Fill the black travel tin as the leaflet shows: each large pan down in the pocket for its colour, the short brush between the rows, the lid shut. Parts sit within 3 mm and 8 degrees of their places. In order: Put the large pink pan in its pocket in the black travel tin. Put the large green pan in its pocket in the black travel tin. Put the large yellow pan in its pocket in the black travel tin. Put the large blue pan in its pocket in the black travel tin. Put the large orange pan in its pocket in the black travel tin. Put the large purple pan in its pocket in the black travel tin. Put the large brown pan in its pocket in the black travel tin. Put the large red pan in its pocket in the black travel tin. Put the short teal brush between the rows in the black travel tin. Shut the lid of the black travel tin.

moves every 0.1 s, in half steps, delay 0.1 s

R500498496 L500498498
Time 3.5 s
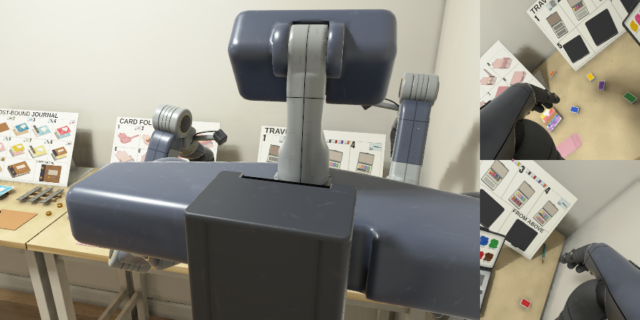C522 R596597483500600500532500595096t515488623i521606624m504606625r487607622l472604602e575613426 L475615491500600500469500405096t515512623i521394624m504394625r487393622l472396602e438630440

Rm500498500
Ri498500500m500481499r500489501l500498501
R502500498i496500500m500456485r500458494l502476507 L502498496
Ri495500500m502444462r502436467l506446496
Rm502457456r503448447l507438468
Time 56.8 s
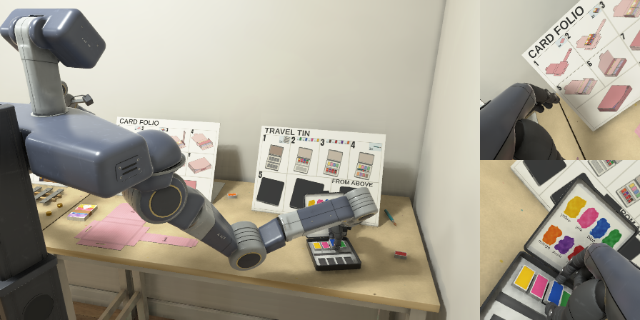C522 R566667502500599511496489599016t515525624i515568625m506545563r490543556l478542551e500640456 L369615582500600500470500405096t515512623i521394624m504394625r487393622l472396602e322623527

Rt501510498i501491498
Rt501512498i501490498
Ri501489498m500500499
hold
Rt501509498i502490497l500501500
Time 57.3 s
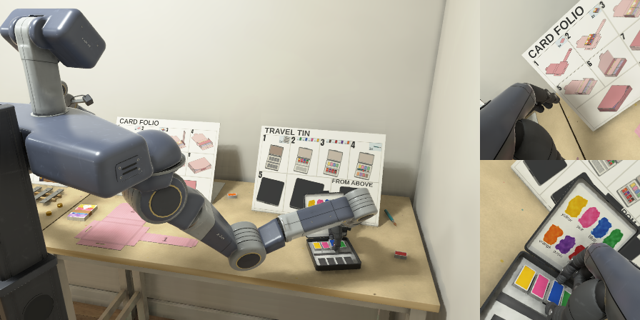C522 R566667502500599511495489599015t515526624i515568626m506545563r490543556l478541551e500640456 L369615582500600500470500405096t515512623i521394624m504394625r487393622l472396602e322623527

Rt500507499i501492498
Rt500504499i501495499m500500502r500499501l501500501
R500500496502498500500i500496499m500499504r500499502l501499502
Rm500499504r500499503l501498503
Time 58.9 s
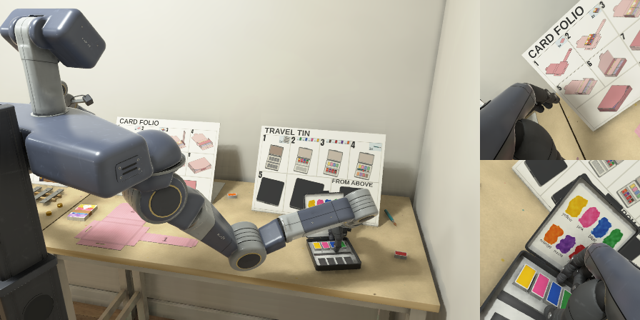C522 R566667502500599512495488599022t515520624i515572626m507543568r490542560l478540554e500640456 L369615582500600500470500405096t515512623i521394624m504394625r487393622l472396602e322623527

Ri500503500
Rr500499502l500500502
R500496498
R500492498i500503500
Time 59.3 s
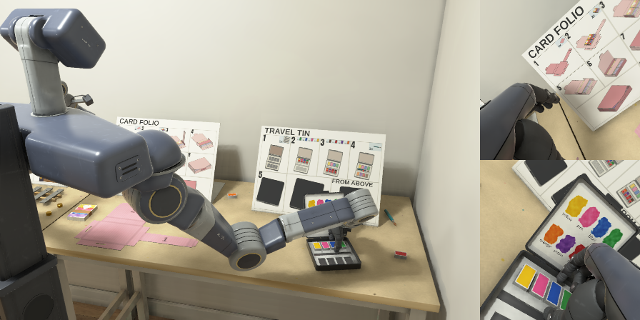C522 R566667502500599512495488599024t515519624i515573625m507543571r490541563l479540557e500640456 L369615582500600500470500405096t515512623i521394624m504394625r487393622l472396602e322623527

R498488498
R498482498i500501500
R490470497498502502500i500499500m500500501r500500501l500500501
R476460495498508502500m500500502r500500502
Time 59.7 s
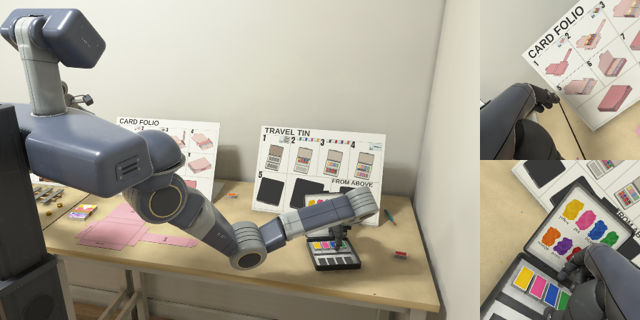C522 R566664502499599511495489599025t515519624i515576625m507543572r490541563l478540557e500639457 L369615582500600500470500405096t515512623i521394624m504394625r487393622l472396602e322623527

R452454494498516504500l500500501
R426454497497524506500l501500501e444530515
R407458505497530508500m500500501r500500501
R397466515499534510500
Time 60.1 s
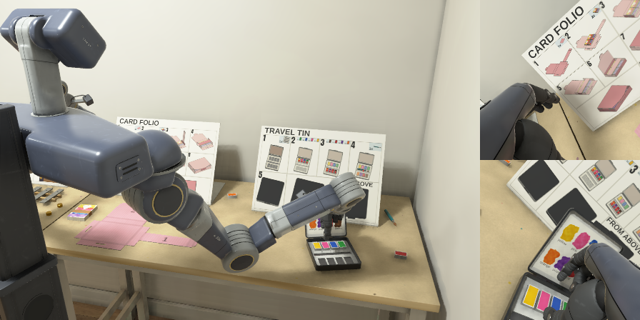C522 R553654501498600510510491599025t515519624i515575625m507543573r490541565l479539559e489645459 L369615582500600500470500405096t515512623i521394624m504394625r487393622l472396602e322623527

R398474526499536512500
R405484537499538512500
R411492549501538512500
R416496560501536512500
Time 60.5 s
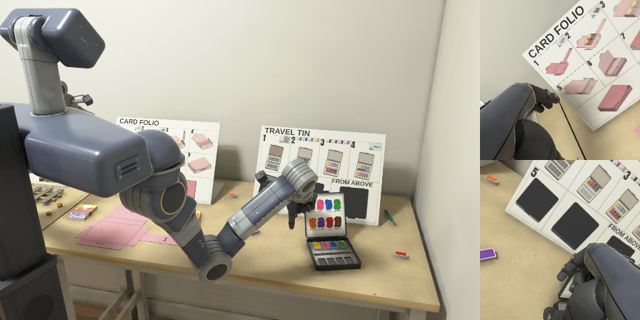C522 R531650508493599510538493592025t515519624i515575625m507543574r490541566l479539559e473652458 L369615582500600500470500405096t515512623i521394624m504394625r487393622l472396602e322623527

R423500571502536512500
R428506578505536511500
R435508583505536511500
R442508590505536509500
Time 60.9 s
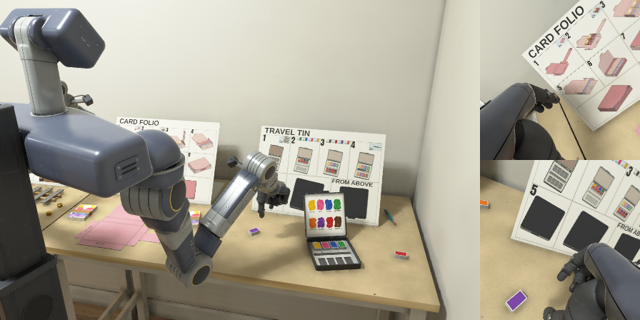C522 R514650525488598514562496578025t515519624i515575625m507543574r490541566l479539559e463654458 L369615582500600500470500405096t515512623i521394624m504394625r487393622l472396602e322623527

R448510594507536509500e466488530
R452514595507536509500
R454514597509536509500
R460512598509536507500
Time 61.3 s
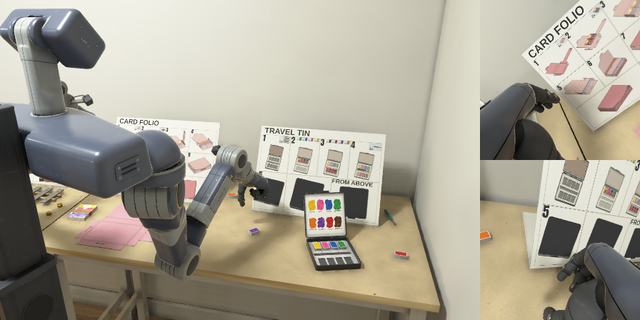C522 R503653547487597522581498558024t515519624i515575625m507543574r490541566l479539559e457650465 L369615582500600500470500405096t515512623i521394624m504394625r487393622l472396602e322623527

R464512596509536507500
R468512595509538505500
R471514591511536505500
R474516583511534505500
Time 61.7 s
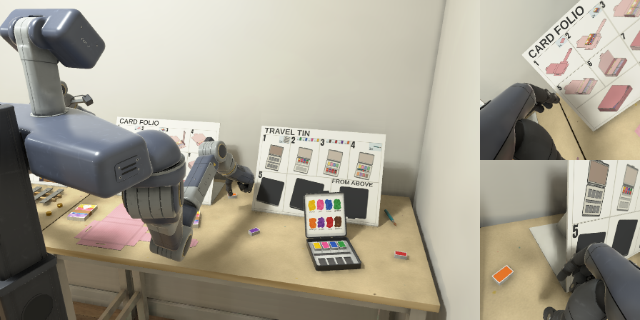C522 R495656569490594531594499534024t515519624i515575625m507543574r490541566l479539559e452641476 L369615582500600500470500405096t515512623i521394624m504394625r487393622l472396602e322623527

R479518570510530503500
R485518557508524503500
R491518539506518503500
R497516522504510500500
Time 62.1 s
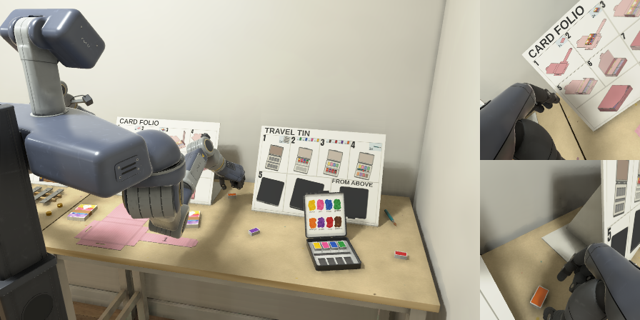C522 R490660585494592539599500514024t515519624i515575625m507543574r490541566l479539559e452632485 L369615582500600500470500405096t515512623i521394624m504394625r487393622l472396602e322623527

R499512510502506500500
hold
hold
hold
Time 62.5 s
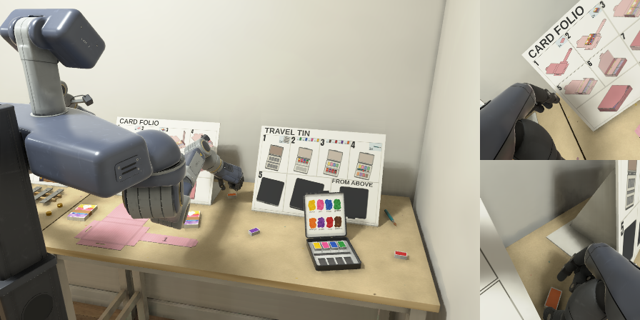C522 R490662587496591540599500510024t515519624i515575625m507543574r490541566l479539559e452630486 L369615582500600500470500405096t515512623i521394624m504394625r487393622l472396602e322623527

hold
hold
hold
R502498496
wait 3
R503504494t500497500i500503500
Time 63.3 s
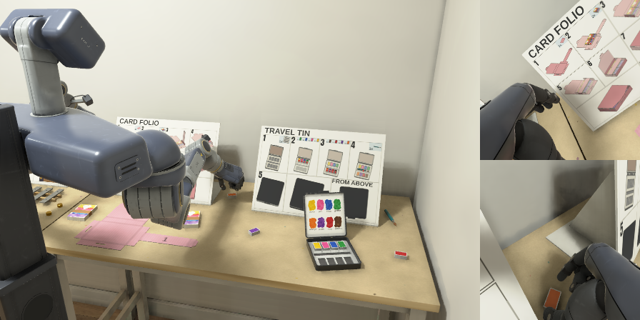C522 R490662587496592540599500510024t515519624i515575625m507543574r490541566l479539559e452630486 L369615582500600500470500405096t515512623i521394624m504394625r487393622l472396602e322623527

R503508492
R503512492500498500500i500502500
R502518496
R502522498
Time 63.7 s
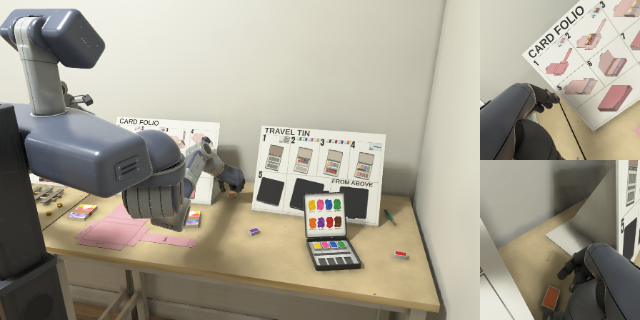C522 R490665586495592540599500511028t514517624i515577625m507543574r490541566l479539559e453632485 L369615582500600500470500405096t515512623i521394624m504394625r487393622l472396602e322623527

R502522500
R502518500
R500510500
R500504498
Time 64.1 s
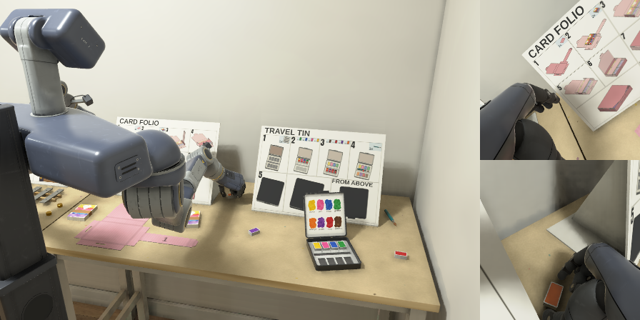C522 R491670587495592540599500511029t514517624i515577625m507543574r490541566l479539559e453632485 L369615582500600500470500405096t515512623i521394624m504394625r487393622l472396602e322623527

hold
R500498496
hold
Rt500505500i500496500
Rt500506500i500495500
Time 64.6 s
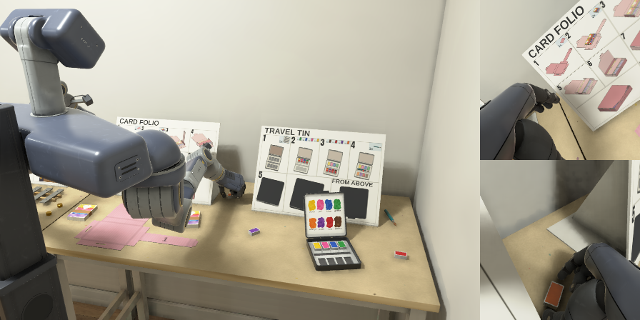C522 R491670587495592540599500511028t515517624i515577625m507543574r490541566l479539559e453632485 L369615582500600500470500405096t515512623i521394624m504394625r487393622l472396602e322623527

Ri500495500
Rt500505500i500495500
Rt500504500i500495500
Rt500501500i500498500
